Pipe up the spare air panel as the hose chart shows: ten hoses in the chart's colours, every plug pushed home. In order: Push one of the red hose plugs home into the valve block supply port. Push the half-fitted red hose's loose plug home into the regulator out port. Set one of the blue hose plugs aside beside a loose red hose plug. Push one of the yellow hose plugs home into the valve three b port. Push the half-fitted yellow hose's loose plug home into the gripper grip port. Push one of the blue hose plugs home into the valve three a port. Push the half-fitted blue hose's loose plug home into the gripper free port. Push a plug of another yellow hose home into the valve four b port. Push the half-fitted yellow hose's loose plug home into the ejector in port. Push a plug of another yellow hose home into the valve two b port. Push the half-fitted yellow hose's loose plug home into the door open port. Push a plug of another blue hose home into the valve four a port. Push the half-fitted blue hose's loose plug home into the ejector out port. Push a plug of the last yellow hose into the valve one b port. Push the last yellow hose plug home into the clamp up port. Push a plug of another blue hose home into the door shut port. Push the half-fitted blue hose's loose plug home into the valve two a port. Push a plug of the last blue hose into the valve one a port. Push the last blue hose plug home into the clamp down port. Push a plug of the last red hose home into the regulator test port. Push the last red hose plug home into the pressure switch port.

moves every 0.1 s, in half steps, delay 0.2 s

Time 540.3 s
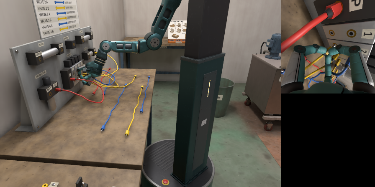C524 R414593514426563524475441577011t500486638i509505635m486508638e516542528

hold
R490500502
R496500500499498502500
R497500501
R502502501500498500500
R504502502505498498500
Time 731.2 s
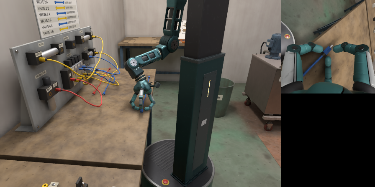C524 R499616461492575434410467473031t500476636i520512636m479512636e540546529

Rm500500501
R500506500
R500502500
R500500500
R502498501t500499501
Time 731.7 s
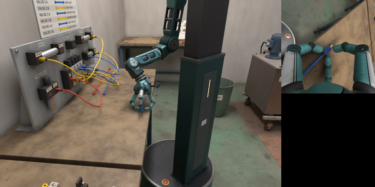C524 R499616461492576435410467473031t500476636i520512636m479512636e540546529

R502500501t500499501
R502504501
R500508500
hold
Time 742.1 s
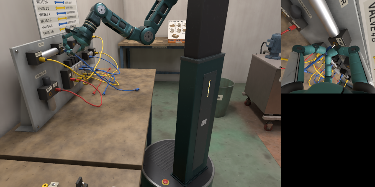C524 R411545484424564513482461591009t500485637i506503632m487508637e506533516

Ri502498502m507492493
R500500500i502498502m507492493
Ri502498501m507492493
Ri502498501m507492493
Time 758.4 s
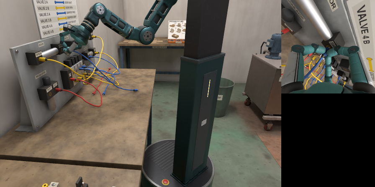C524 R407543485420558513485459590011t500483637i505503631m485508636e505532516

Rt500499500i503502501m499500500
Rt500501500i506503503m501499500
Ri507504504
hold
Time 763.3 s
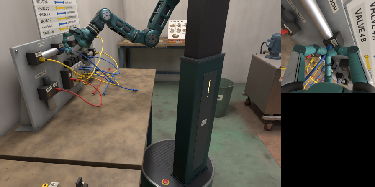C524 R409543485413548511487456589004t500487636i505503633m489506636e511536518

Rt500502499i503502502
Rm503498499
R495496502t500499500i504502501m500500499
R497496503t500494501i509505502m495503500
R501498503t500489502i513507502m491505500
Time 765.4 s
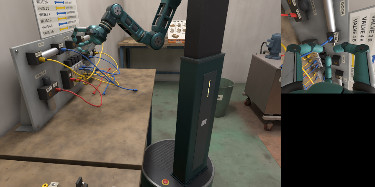C524 R423540486410543501469432567032t500475637i521512636m479512636e519541521

R519522506522472500500
R518522503522472498500
R519522501524472499500
R519522501523470501500
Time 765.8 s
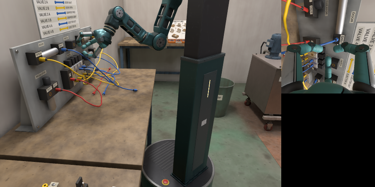C524 R427544487410543490458422546032t500475637i521512636m479512636e522542523

R517522501522470500500
R517524501522470500500
R519524501522470500500
R519524501520470500500
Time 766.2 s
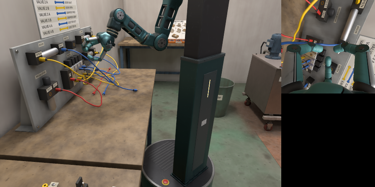C524 R431549487414545477450416521032t500475637i521512636m479512636e524543525

R517524501520470500500
R517524501522468498500
R519524501520468498500
R518526503520470500500
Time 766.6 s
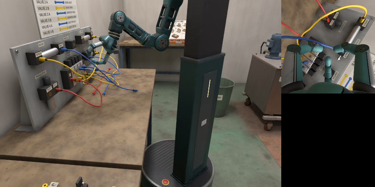C524 R436554487420549465449414496032t500475637i521512636m479512636e526544526

R518528503520470500500
R520526504520468498500
R519526506519468497500
R518528508519468497500
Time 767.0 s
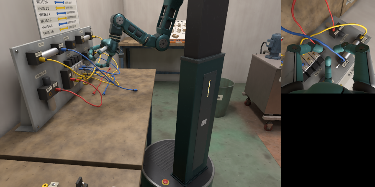C524 R440560487430556455452417470032t500475637i521512636m479512636e527544527

R518528510519468497500
R518526510519468497500
R520528510519468497500
R521528511519468497500
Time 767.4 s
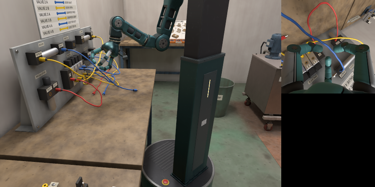C524 R444567489444564448461424448032t500475637i521512636m479512636e527544528

R523528512518468494500
R523528512518468492500
R523528512518468494500
R524528510516468494500
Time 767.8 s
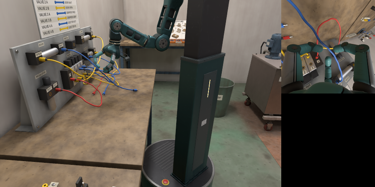C524 R450573491459573445474433430032t500475637i521512636m479512636e527544528

R526528511516468492500
R526526511516468492500
R528526512515468491500
R528526512515468489500
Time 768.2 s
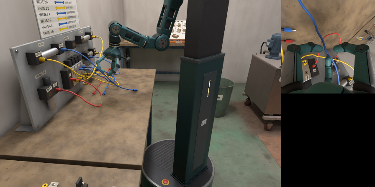C524 R455580494476582447490444418032t500475637i521512636m479512636e527544528

R527526513515466489500
R525524513515466491500
R527524513515468491500
R528522512515468489500
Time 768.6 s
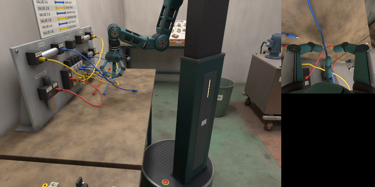C524 R462586497496588454508454412032t500475637i521512636m479512636e527544527

R528522512514468488500
R525520513514468488500
R524520514514468488500
R522518514514468488500
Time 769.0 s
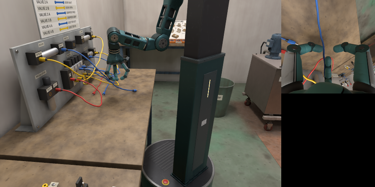C524 R468591500513593464527462411032t500475637i521512636m479512636e526544526

R522518514514468488500
R521516513514466488500
R521516513514466488500
R520514515514468488500
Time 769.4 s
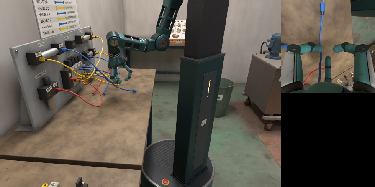C524 R474595503529594479545468417032t500475637i521512636m479512636e526543525

R518514514514468488500
R515514515514468488500
R516512518514468488500
R515512517514468488500
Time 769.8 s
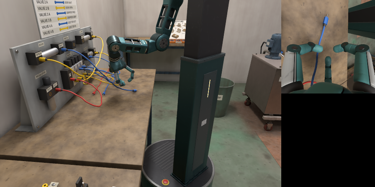C524 R478598507540592498562471427032t500475637i521512636m479512636e526543524

R514512519514468486500
R511512520514468486500
R511512520514470486500
R511514520514472488500
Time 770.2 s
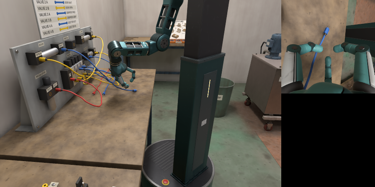C524 R482601511547586518576471441032t500475637i521512636m479512636e526543522

R511514520514474488500
R512516518511478489500
R508518516508482492500
R507518514504488495500
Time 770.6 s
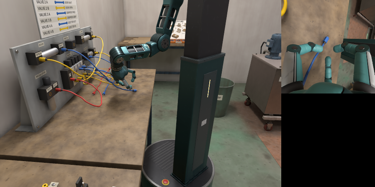C524 R484604516549579538584469456032t500475637i521512636m479512636e527543521

R507516509
R505510504500498500500
hold
hold
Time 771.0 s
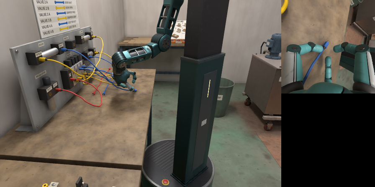C524 R486607520548575545587467462032t500475637i521512636m479512636e528543521

hold
R503504503500494500500
R507508505500486500500
R511514509500478500500
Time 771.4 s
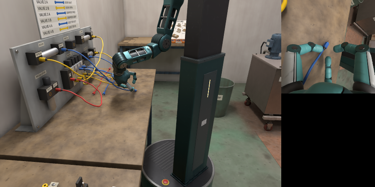C524 R486608520548575546587467463032t500475637i521512636m479512636e528543521

R515518511500474500500
R514522512500476500500
R511524511500478500500
R510524508500484500500
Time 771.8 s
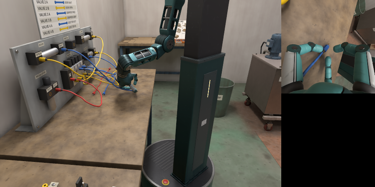C524 R489611522540575553592467478032t500475637i521512636m479512636e533545524

R507522505500492500500
R501514503500496500500
R501508503
R502508501
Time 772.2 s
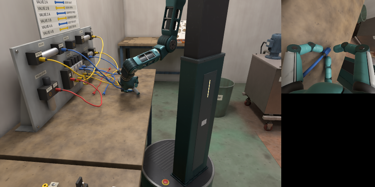C524 R490616524534575557593467487032t500476637i521512636m479512636e537546526

hold
hold
R502504501m499500501
R502500501
R502498501
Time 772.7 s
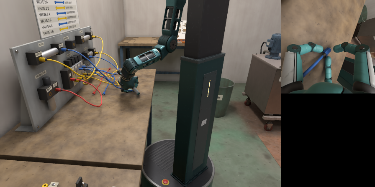C524 R490616524534575557594467488031t500476636i521512636m479512636e537546526

R504500502m499500501
R502504501
R502508501
hold
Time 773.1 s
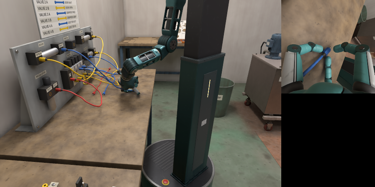C524 R490616524534575557594467488032t500476637i521512636m479512637e538546526

R502508501
hold
hold
Rt500506500i495497500m505497500
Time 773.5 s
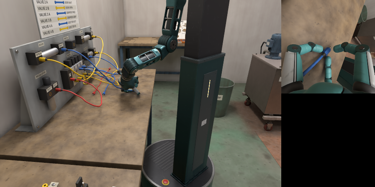C524 R490616524533575557594467488032t500476636i521512636m479512637e538546526

Rt500511500i490494500m510494500
Rt500502499i498499499m503498499
Rt500504497i494496496m507496496
Rt500506496i491495493m509495493
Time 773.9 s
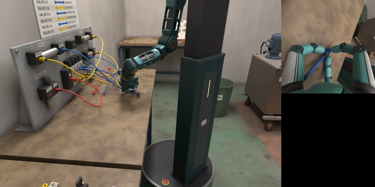C524 R490616523534575557594467488018t500483636i515509637m485509637e538546526

Rt500507497i490494494
hold
hold
hold
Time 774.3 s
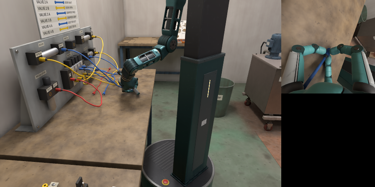C524 R490616524534575557594467488013t500485634i512507633m487508634e537546526

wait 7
R501498503i493496495m507495496
R501490503
R500478500t500503498i495497496m506496496
R500470500t500502500i498498498m505497497
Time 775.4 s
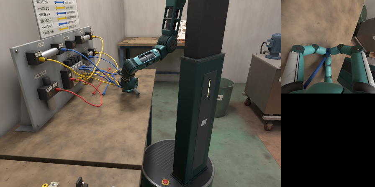C524 R490616524534575557593466488012t500485634i511506633m487508635e537546526

R500472500i498498498m505496497
R500478500
R500486500m505496496
hold
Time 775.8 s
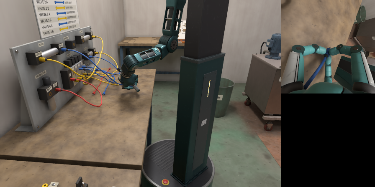C524 R490611524534575557594467488012t500485635i510506632m487508636e539546527

hold
hold
R497506497500506500500t500503498m505496496
R493512495500512500500m505496496
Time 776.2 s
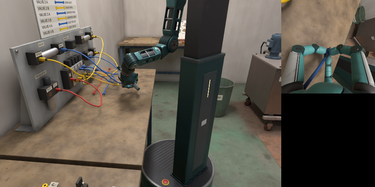C524 R491609524534575557593467488012t500485635i510506632m487508636e539546527

R490516494500516500500m504496496
R488520493499520502500m504496496
R488520493499520502500m504495496
R492516494500516500500m504495497
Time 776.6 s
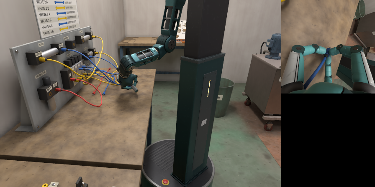C524 R489612523539575554592467479012t500485635i510506632m487508636e536546525

R495510496500512500500m504495497
R496506498m504495497
R498504499499502502500m504495496
Rm504495496
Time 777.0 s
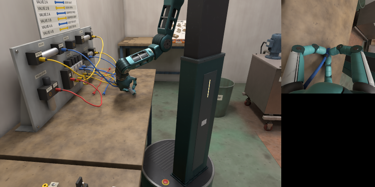C524 R488615521545575549589467469012t500485635i510506632m486508636e530544522

R500500500m504495496
Ri498498499m504495496
Rt500502499i499499499m503496497
Rt500501500m501499499
Rt500499500i501500500m499500500
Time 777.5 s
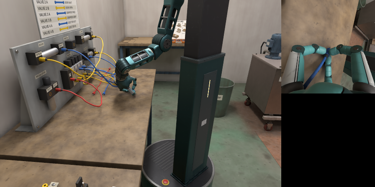C524 R487616521545575549589467468012t500485635i510506632m486508636e529544522

Rt500499500i501501500m499501500
Rt500498499i502501500m498501499
Rt500497499i503502500m498501499
Rt500494500i506503501m495503500
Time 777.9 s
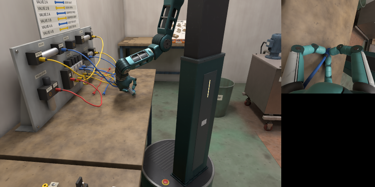C524 R487615521545575549589467468014t500483636i511506632m485509636e529544522

Rt500494501i507504503m495503501
Ri507504503
Ri505503503
hold
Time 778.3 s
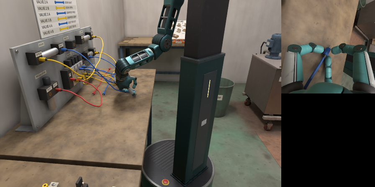C524 R487615521545575549589467468027t500477636i517510634m481511636e529544522

hold
hold
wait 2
R500502500
R500506500
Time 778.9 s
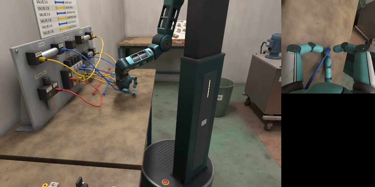C524 R487615521545575549589467468031t500476636i520512636m479512636e529544522

R500506500
R500508500
Rt500499501
Rm499501501
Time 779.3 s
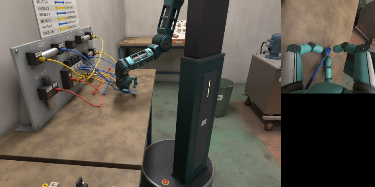C524 R487616521545575549589467469031t500476636i520512636m480512636e529544521

R500508500501502498500
Rm498501502
hold
hold
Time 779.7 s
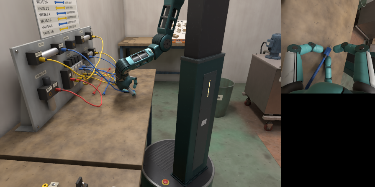C524 R487616521545575548589467468030t500477636i520512636m480511636e529544521

R498504499501496498500t500498501
R497500497501494498500m497502501
R496498494501492498500m497502501
R496500494501490498500
R497506497
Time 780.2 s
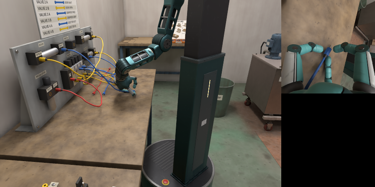C524 R487616521544575549590467470031t500476636i520512636m479512637e529544521

R501508498500498500500m500500501
R501510498m500500501
Rm500500501
hold
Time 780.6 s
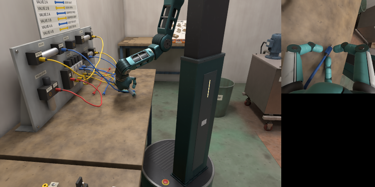C524 R486616520542575551591467474032t500475637i520512636m478513637e529544521

Rm499500500
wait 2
Ri496498501
hold
Rm500500501
Ri496498501
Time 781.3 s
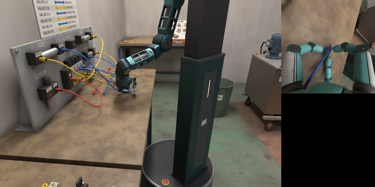C524 R486616520541576551591468474031t500476636i520512636m479512636e529544521

Ri496498501
hold
hold
hold
